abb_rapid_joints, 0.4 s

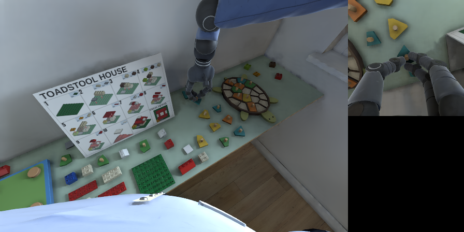R joints 108 18 -111 114 -70 9 76, 648 20 64, 0 0 -100, -30 95 0, 0, tips 0 -12 176, 15 14 178, -15 6 176. Torso joints 608. Base. Camera 127 13 613, 56 13 -82, 22 -97 0
MoveAbsJ [107.6,18.4,-111.1,113.5,-69.7,9.3,75.9], vmax, fine, tool0;
g_MoveTo 0.0;
Set_thumb [0.0,-12.2,176.0];
Set_index [15.2,14.1,178.3];
Set_middle [-15.2,5.6,175.8];
Set_torso [608.0];
Set_base [0.0,0.0,0.0];

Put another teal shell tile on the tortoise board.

MoveAbsJ [111.1,21.1,-112.2,113.6,-69.4,12.5,56.8], vmax, fine, tool0;
g_MoveTo 0.6;
Set_thumb [0.0,-6.8,173.7];
Set_index [15.2,6.6,175.8];
Set_middle [-15.2,5.8,175.7];
Set_torso [606.5];
